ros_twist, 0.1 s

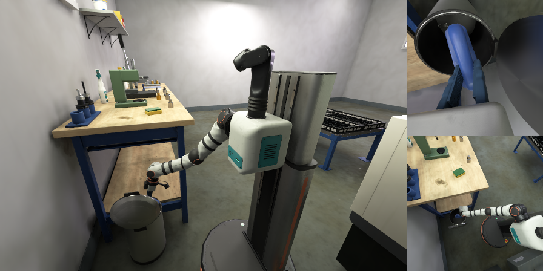R 487 -346 451, 30 14 -94, -10 99 11, 25. Camera 395 497 1202, -27 -88 -39, -96 29 0

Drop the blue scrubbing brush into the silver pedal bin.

twist: {linear: {x: 0.053, y: -0.030, z: -0.052}, angular: {x: -0.23, y: -0.23, z: -0.05}}
gripper: {position: 0.000}
